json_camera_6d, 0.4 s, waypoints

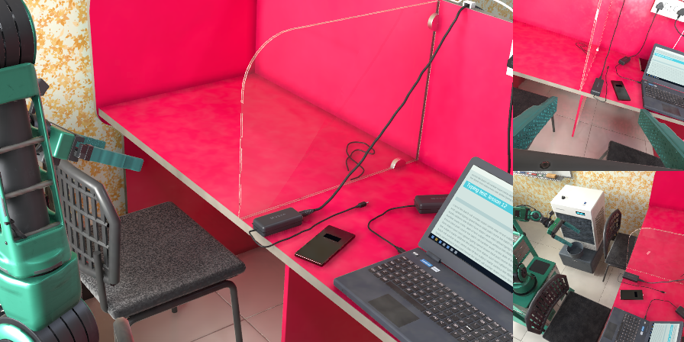R -272 -31 1538, 69 19 70, 65 26 -71, 128. Camera 999, 3 -88 -47
{"arm": {"position": [-0.272, -0.031, 1.538], "rotation": [0.321, -0.945, -0.059, 0.649, 0.265, -0.713], "gripper": 0.128}}

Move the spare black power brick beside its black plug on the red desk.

{"arm": {"position": [-0.181, -0.040, 1.617], "rotation": [0.385, -0.921, -0.066, 0.624, 0.312, -0.717], "gripper": 0.103}}
